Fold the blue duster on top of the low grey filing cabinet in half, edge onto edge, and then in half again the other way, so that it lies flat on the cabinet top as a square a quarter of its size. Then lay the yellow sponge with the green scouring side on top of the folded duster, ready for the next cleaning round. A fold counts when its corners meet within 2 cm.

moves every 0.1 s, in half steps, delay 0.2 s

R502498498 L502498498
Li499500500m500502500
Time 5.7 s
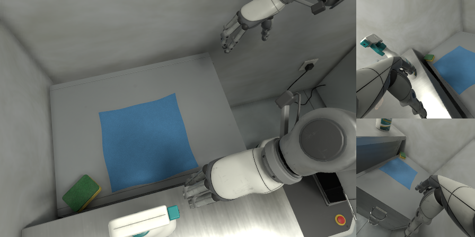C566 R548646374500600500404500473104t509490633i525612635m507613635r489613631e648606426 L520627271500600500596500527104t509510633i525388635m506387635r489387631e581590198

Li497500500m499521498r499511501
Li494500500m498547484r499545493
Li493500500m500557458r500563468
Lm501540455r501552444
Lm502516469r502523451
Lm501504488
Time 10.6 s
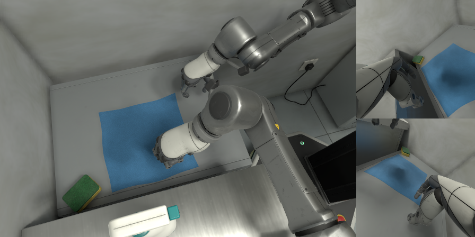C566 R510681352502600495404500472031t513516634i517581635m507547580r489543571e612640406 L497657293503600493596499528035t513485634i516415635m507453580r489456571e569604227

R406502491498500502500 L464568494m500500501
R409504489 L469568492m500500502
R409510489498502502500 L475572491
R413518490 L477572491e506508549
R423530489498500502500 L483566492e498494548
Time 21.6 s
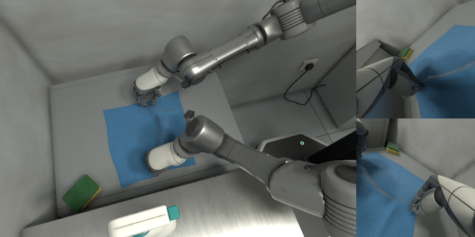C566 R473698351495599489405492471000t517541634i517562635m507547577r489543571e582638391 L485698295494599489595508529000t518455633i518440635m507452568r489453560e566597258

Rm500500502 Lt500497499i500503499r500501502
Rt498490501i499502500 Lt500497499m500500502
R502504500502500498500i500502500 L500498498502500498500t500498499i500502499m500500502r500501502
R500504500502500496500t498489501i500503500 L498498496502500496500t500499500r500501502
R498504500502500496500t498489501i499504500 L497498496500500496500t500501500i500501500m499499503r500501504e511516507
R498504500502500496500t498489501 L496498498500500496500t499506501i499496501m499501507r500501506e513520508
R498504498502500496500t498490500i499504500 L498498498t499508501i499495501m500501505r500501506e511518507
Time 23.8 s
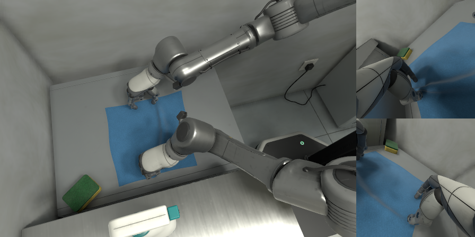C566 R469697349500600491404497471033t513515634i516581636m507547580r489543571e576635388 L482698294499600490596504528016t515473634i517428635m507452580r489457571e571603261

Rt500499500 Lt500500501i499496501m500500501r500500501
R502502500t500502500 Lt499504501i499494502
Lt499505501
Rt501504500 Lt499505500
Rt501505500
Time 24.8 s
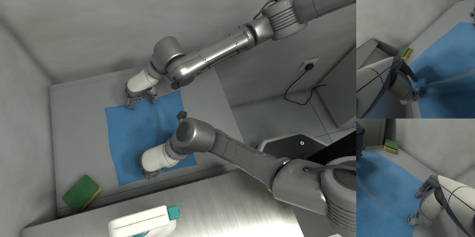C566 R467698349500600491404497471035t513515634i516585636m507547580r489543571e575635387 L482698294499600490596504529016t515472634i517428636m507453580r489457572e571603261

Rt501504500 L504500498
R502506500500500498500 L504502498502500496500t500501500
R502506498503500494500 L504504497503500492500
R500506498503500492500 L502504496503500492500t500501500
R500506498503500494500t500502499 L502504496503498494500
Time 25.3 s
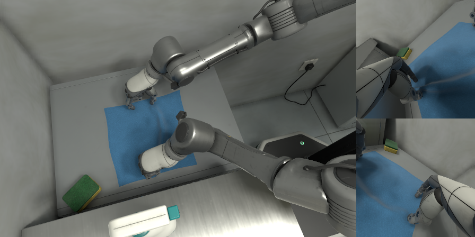C566 R468698349501600491404499471033t513517634i516585636m507547580r489543571e574634387 L482698294501600492596502529015t515471634i517428636m507453580r489457572e571604261

Rt500500499
Rt500498500 L508502499500500498500t500499500i499497500
Rt499497500i500502500
R504508500
Li500497501
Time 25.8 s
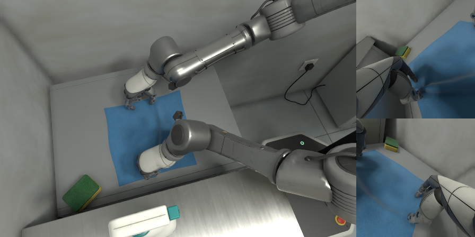C566 R467698349504600493404502471031t513518634i516584635m507547580r489543571e572633386 L481698294504600493596498529015t515472634i516429635m507453580r489457572e574605267

Rt500502500i500500501 L508502497t500498500i500498501
R506506501500502496500t500504500i500497500 Lt500496499i501500500
R508506501t501511499i501490499m500500498r500500498 L508504497t501490498i501507499m500500498r500500498
R510508501t501520496i502479496m500500496r500500497 L510504499t501483495i502514496m500500496r500500497
R510508503t502529492i503470492r500500497 L514502500t502478492i503522493r500500497
R512506503t502524493i503476493m500500497r500500497 Lt502479492i504522492m500500497r500500497
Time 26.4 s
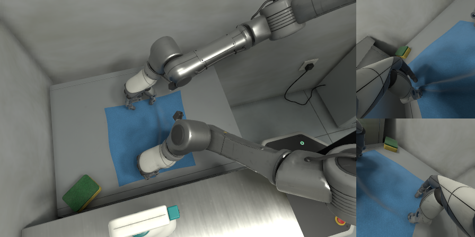C566 R467698349504600492404502472027t514521634i516582635m507547580r489543571e572634386 L481698294504600492596498529010t516467634i517429635m507453580r489457571e573605266

R510502501t500513497i501489497m500500497r500500497 L511498495t501483493m500500497r500500497
R510500499t498503501i500498501m500500497r500500497 L512500497t501482493i503516493m500500497r500500497
R510502501t499500501i500499501m500500497r500501497 Lt501483493i502516493m500500497r500499497
R510506501t498498502i499501502m500500497r500501497 L510502499t501486495i502514495m500500497r500499497
R510506501t498496502i499503502m500500497r500501497 L508502497t500488496i502512496m500500497r500499497
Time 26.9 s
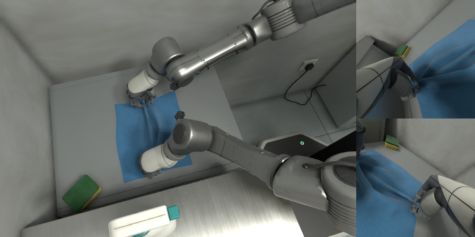C566 R469699350505600493404503472000t518543630i518559631m507547574r489543566e574634387 L483698294504600493596498529000t518456631i519440632m507452574r489457566e572604263

Rt498497501i499502501m500500497r500501497 Lt500490497i501510497m500500497r500499497
Rt499496501i500503501m500501497 L506504497t500493498i501507498m500500497
Rt498495501i499504501r500502499 Lt500496499i501504499m500499498r500499498
Rt498494502i499505502m500500501r500501501 Lt499498500i500501500m500499498r500498499
Ri499505502m500499503r500500503 Lt499500501i499499501m500499500r500499500
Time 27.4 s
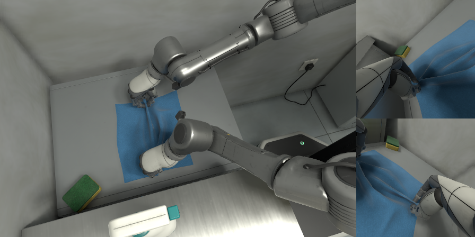C566 R470698350505600493404502472000t517541631i518561632m507548569r489545561e575634388 L483698294504600493596498529000t518456632i518441633m507452569r489455561e572604262

Rt499494502i499506502m500499504r500499504 Lt499502501i499498501m500500502r500500502
Rm500500504r500498504 Li499497501m500501504r500502503
Ri499506502m500500504r500499503 Lt499503501m499501504r500502504
Rt499495502m500500504r500499503 Li499496501m499501504r500501504
Li499497501m500501504r500501504
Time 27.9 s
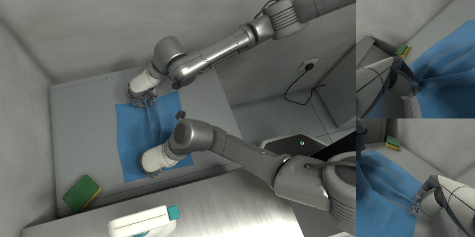C566 R470698350505600493404502472000t517539632i518562633m507547573r489544566e575634388 L483698294504600493596498529000t517457633i518440633m507452571r489455563e572604263

R504510500500498496500t499494502i499506502m500500502r500500502 L506504497t500494498i501505499
R504510500501498494500i499506502m500500502r500500502 Lt501484493i503515494m500499500r500500499
R506508501503500492500t498490501i498510502m500500502r500499503 L506502497t503475489i505524489m500500497r500499497
R510508501503500490500i498511502m500500502 L506502497t502476489
R510506501503500492500t499492500i499512502m500500502 L504502497t502476489m500500497r500499497
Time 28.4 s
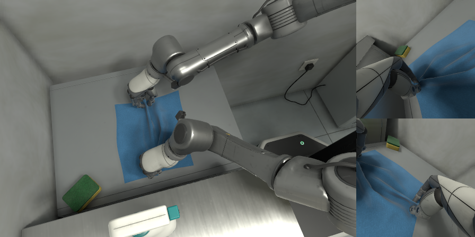C566 R470698350507599493404505471002t516536633i518563633m507547577r489544569e573634388 L483698294504600493596498529000t518456632i518440633m507453574r489456566e571604262

R512506503t500498500i499512502m500500502 Lt503475488i505523488m500500497r500499497
R512508503i499512502 Lt503474488i505524488m500500497
R510508503i498512502 Lt503474488m500499497r500499498
R508508501 Lt503474488
R508508501t500503500i499505501 Lt503474488
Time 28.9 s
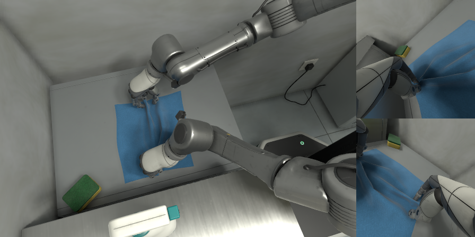C566 R472698350510599494405508471015t515528634i517570634m507547580r489543571e573633388 L483698294505600493596498529000t518456633i518441634m507453570r489454562e571604262

Rt501507499i500498500m500500498r500501498 Lt503474488
Rt501510498i501493499m500500496r500500497 Lt503474488
Rt500507498r500500497 Lt503474488
Rt499494501i499504501m499500502r500500502 Lt503474488
R504506500i498509503m499500502 Lt503474488
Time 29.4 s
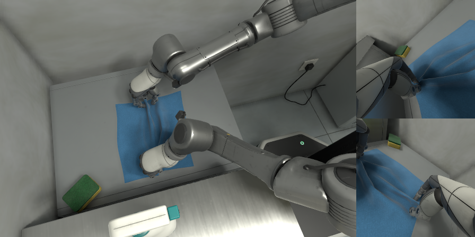C566 R473698351510599494405508471005t516536633i517567634m507547577r489543569e574633389 L483698294505600493596498529000t518456633i518441634m507452568r489454561e571604262

Ri498511503m500500502 Lt503474488
R504498500i498512503m500500502 Lt503474488
R504490500500500500500 Lt503474488
R504488500500500502500t500497500i498513501m500500501 Lt503474488
R506486501500500504500 Lt503474488
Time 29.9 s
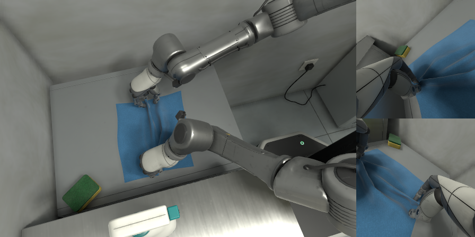C566 R473697351511599494405509471015t515528634i516573636m507547580r489544571e574633389 L483698294505600493596498529000t518456633i518441634m507452568r489454561e571604262

R508488501497500506500i500499499 Lt503474488
R510494501497500506500i501495499 Lt503474488
R510500501499500506500i501494499 Lt503474488
R512504501499500506500i500497500 Lt503474488
R508508499497500506500 Lt503474488
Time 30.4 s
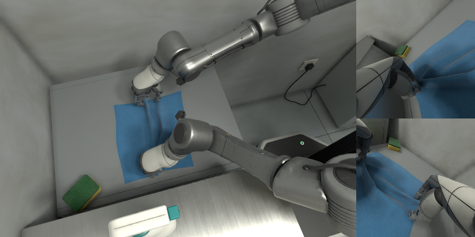C566 R474695351506600493404504471020t515526634i516578635m507547580r489544571e577634391 L483698294505600493596498529000t518456633i518442634m507452568r489454561e571603262

R504514498 Lt503474488
R502516500 Lt503474488
R502510498 Lt503474488
R502508498 Lt503474488
Lt503474488
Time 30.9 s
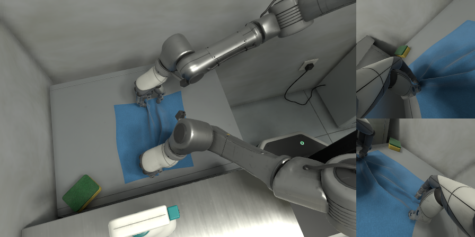C566 R475698351503600491404500471019t514526634i516576635m507547580r489544571e580636391 L483698294505600493596498529000t518456633i518441634m507452568r489454561e571603262

R504508500 Lt503474488
Lt503474488
Lt503474488
R502506498503502492500 Lt503474488
R500504498506502485500 Lt503474488
R496504498506500481500 Lt503474488
R496504498506500481500 Lt503474488
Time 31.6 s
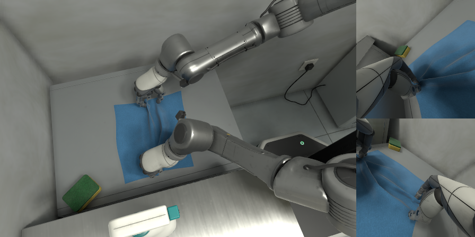C566 R475698351505600492404502471019t514525634i516575635m507547580r489544571e579636391 L483698294504600493596498529000t518456633i518441634m507452568r489454561e571604262

R494504497i500502501 Lt503474488
R492506497i500503501 Lt503474488
R494506497500500502500i500505501 Lt503474488
R498508498497500510500i499508501 Lt503474488
R504508498496500514500i499509502 Lt503474488
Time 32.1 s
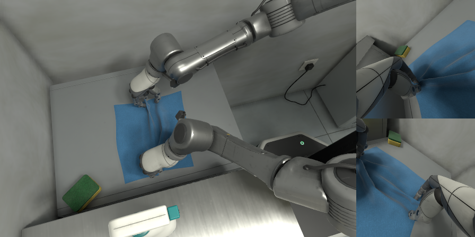C566 R473697351515599496405513472017t514526634i517570634m507547580r489544571e572632388 L483698294505600493596498529000t518456633i518441634m507452568r489454561e571603262

R506508499496500516500i498510502 Lt503474488
R506508499496500514500i498510502 Lt503474488
R506508499497500510500i498510501 Lt503474488
Ri499509501 Lt503474488
Lt503474488
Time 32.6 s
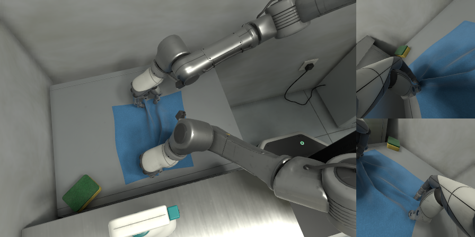C566 R473698351503600492404501471018t514526634i516574635m507547580r489544571e578635389 L483698294505600493596498529000t518456633i518441634m507452568r489454561e571604262

Lt503474488
Rt500504500i501493499m500500499 Lt503474488
Rt501509499i502487498m500500497r500500497 Lt503474488
R502508498500500498500t501511498i502486497m500500496 Lt503474488
R502508500500500496500t501510498i501490498m500500496r500500497 Lt503474488
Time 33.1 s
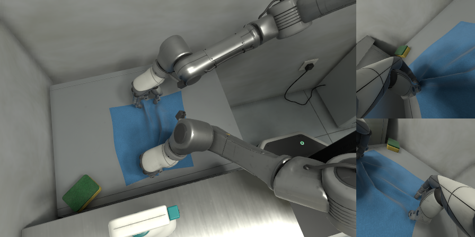C566 R473698351501600492404499471020t515526634i516578636m507547580r489544571e578636390 L483698294505600493596498529000t518456633i518441634m507452568r489454561e571604262

R504506500t500510498i500491498m500500497r500500497 Lt503474488
R508504501t500508498i501493498m500500497r500500497 Lt503474488
R510504501t500511497i501489497m500500497r500500497 Lt503474488
R508504501t500509497i501491497m500500497r500501497 Lt503474488
R508504499t500508498i501492498m500500497r500501497 Lt503474488
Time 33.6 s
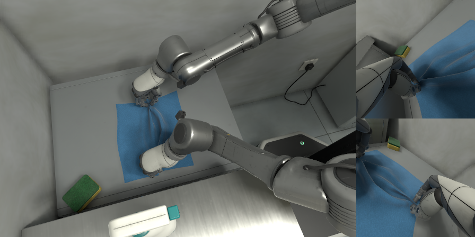C566 R473699351503600492404501471000t517542631i518561632m507547574r489544566e578636390 L483698294505600493596498529000t518456633i518442634m507452568r489454561e571603262

R510504499t500510497i502490497m500500497r500501497 Lt503474488
R510506501t500513495i502487495m500501497r500501498 Lt503474488
R510506501t500515494i502485494 Lt503474488
R510506501500500498500t501519492i503481492m500501499r500502499 Lt503474488
R510506501t502520491i504480491m500501499 Lt503474488
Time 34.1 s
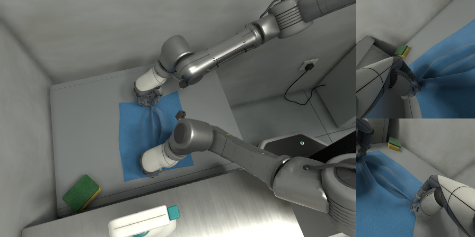C566 R475698351503600492404500471000t518543631i518560632m507547569r489545561e580636391 L483698294505600493596498529000t518456633i518441634m507452568r489454561e571603262

R512508503t502521491i504480491 Lt503474488
R512508503t502521491i504479491 Lt503474488
R510508501t502522491 Lt503474488
R510508501t502522491i504478490 Lt503474488
Rt502523490 Lt503474488
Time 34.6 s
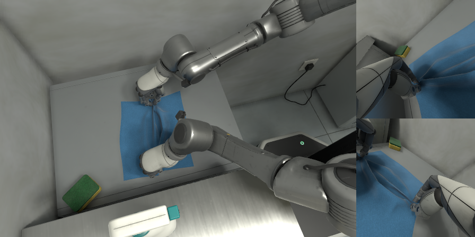C566 R476698352503600492404500471000t518543631i518559633m507548568r489547560e581636392 L483698294505600493596498529000t518456633i518441634m507452568r489454561e571603262

Rt502523490i504477489 Lt503474488
Rt502523490 Lt503474488
Rt502523490 Lt503474488
Rt502524489 Lt503474488
Rt502523489 Lt503474488
Rt502523489i504476488 Lt503474488
Rt502523489 Lt503474488
Rt502523489 Lt503474488
R504496500502502498500t502523489 L506488497t503474488
R504478500t502523489 L510470499500502500500t503474488
R504456502502502502500t502524489 L510450501502504504500t503474488e471468438
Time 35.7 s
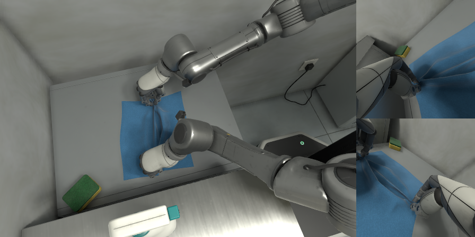C566 R477698352503600491404500471000t518544632i518559633m507548568r489547560e582637392 L483698294505600493596498529000t518456633i518441634m507452568r489454561e571604262

R503440504503502504500t502524489 L514434504501504506500t503474488e477474437
R505434509503502504500t502524489 L519430508501502506500t503474488e484482446
R505436511501502506500t502524489 L522434515501502508500t503474488
R506440517501500510500t502524489 L524438521501500510500t503474488
R508442521502500514500t502524489 L527442525503500512500t503474488
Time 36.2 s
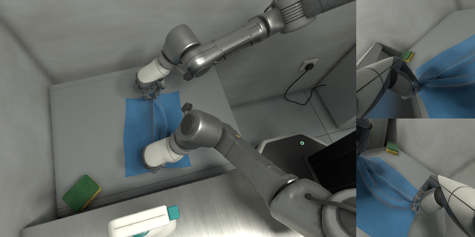C566 R477687353501600494404499473000t518544632i518559634m507548567r489547560e583636396 L486685296500600493596502527000t518456633i518441634m507452568r489454561e565596245

R513446526502500518500t502524489 L533448530502500516500t503474488
R517448530500500520500t502524489 L536452533500500520500t503474488
R517458530500502520500t502524489 L534462532498502520500t503474488
R517470526500502518500t502524489 L529472528498502518500t503474488e499496512
R510484513499500512500t502524489 L518484516501500512500t503474488
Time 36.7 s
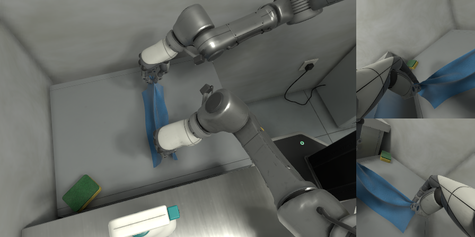C566 R479672360486599495405485474000t518544632i518560634m507548567r489547560e591635403 L492671303486599494595515527000t518456633i518441634m507452568r489454561e562592239

Rt502524489 Lt503474488
R502500498t502524489 L502500498500500500500t503474488
Rt502524489 L502500498t503474488
Rt502524489 Lt503474488
Rt502524489 Lt503474488
